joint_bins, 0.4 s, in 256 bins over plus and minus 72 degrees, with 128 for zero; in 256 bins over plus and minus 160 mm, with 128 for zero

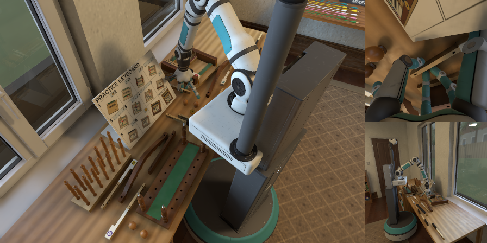R joints 14 48 111 2 20 55, 521 -102 21, 0 0 -100, 32 -95 0, 21, tips 0 -18 147, 112 -37 129, 11 15 147, -11 15 147, -113 -37 129. Torso joints 672. Base. Camera -220 653 1017, 44 -45 -77, -71 -70 0

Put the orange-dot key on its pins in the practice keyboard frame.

128 128 128 128 128 128 0 128 133 128 128 128 128 124 123 127 131 124 127 128 128 128 128 128 128 128
